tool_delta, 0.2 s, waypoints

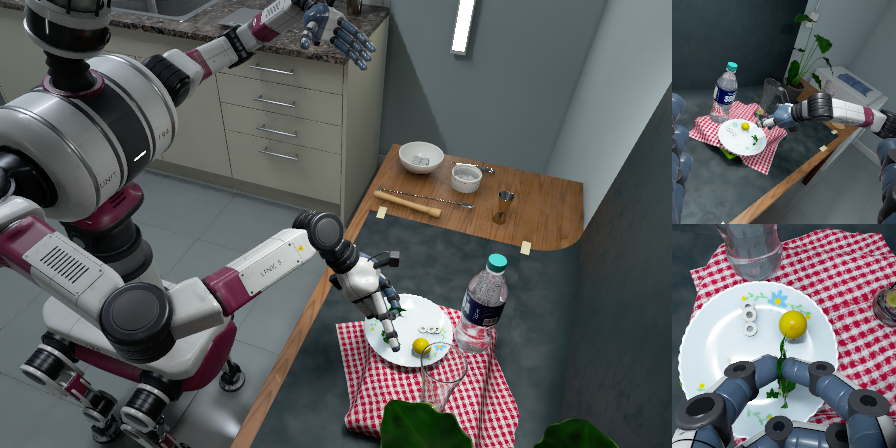R 120 753 593, 63 76 -14, -17 -3 -98, 0, tips 0 -11 146, 23 104 128, 0 5 144, -23 -22 97. L 6 416 1034, 29 19 -94, -89 -31 -33, 126, tips 0 76 145, 23 -74 147, 0 -74 147, -23 -74 147. Camera 900, 1 67 75, 100 -1 0

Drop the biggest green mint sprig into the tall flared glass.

R508511492500502501500t500507497i500502498m500493497r500500500 L500500500
